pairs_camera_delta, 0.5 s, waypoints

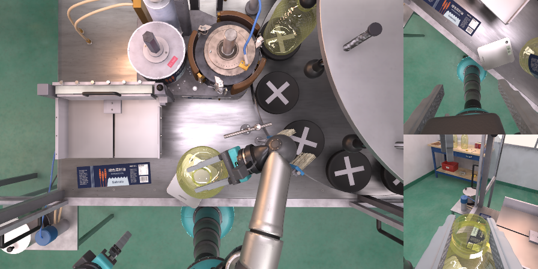R -15 115 684, -83 36 43, -37 -93 5, 44. L -221 289 668, 3 1 100, 70 -71 -1, 80. Camera 1192, -3 -1 -100

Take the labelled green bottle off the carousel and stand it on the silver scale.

R: position x=-48 y=+99 z=+175 rotation rx=+0.4 ry=-0.3 rz=-21.2 grip=-10 | L: position x=+0 y=+0 z=+0
